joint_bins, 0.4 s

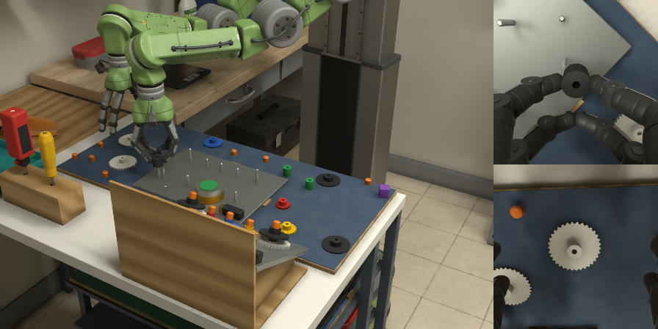R joints 12 1 44 64 127 139 -71, 520 -289 79, 0 0 -100, -99 -11 0, 126, tips 18 -74 147, 18 73 147, -18 73 147, -18 -74 147. L joints -29 58 -12 45 143 113 -53, 603 -92 76, 0 1 -100, 70 -71 -1, 19, tips 18 17 146, 18 -17 146, -18 -6 143, -18 7 143. Torso joints 805. Base. Camera 1470 883 793, -67 -54 -50, -63 78 -1

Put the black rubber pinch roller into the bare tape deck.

128 128 128 128 128 128 128 255 128 128 128 128 128 128 128 128 128 128 128 128 128 127 128 128 129 126 130 7 128 129 128 128 127 128 128 127 128 128 129 128 128 128 128 128
